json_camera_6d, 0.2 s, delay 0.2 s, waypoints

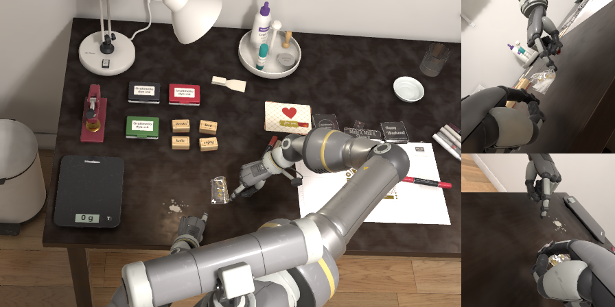R 48 109 1868, -17 56 81, -94 14 -30, 0, tips 28 66 79, 24 92 102, 5 34 54, -8 31 50, -19 31 46. L -96 208 1788, -13 18 97, -33 92 -22, 0, tips 27 -65 80, 24 -92 102, 5 -33 54, -8 -32 50, -18 -32 46. Camera 2360, 12 -56 -82
{"right": {"position": [0.048, 0.109, 1.868], "rotation": [0.283, 0.814, -0.507, -0.944, 0.143, -0.297], "gripper": 0.000, "thumb": [0.028, 0.066, 0.079], "index": [0.024, 0.092, 0.102], "middle": [0.005, 0.034, 0.054], "ring": [-0.008, 0.031, 0.050], "little": [-0.019, 0.031, 0.046]}, "left": {"position": [-0.096, 0.208, 1.788], "rotation": [0.935, 0.350, 0.061, -0.330, 0.918, -0.218], "gripper": 0.000, "thumb": [0.027, -0.065, 0.080], "index": [0.024, -0.092, 0.102], "middle": [0.005, -0.033, 0.054], "ring": [-0.008, -0.032, 0.050], "little": [-0.018, -0.032, 0.046]}}

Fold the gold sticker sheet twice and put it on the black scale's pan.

{"right": {"position": [0.050, 0.110, 1.870], "rotation": [0.283, 0.815, -0.506, -0.939, 0.129, -0.317], "gripper": 0.000, "thumb": [0.027, 0.066, 0.080], "index": [0.024, 0.092, 0.102], "middle": [0.005, 0.034, 0.054], "ring": [-0.008, 0.031, 0.049], "little": [-0.018, 0.031, 0.046]}, "left": {"position": [-0.086, 0.192, 1.800], "rotation": [0.935, 0.350, 0.061, -0.330, 0.918, -0.218], "gripper": 0.000, "thumb": [0.027, -0.065, 0.080], "index": [0.024, -0.092, 0.102], "middle": [0.004, -0.033, 0.054], "ring": [-0.008, -0.032, 0.049], "little": [-0.019, -0.031, 0.046]}}
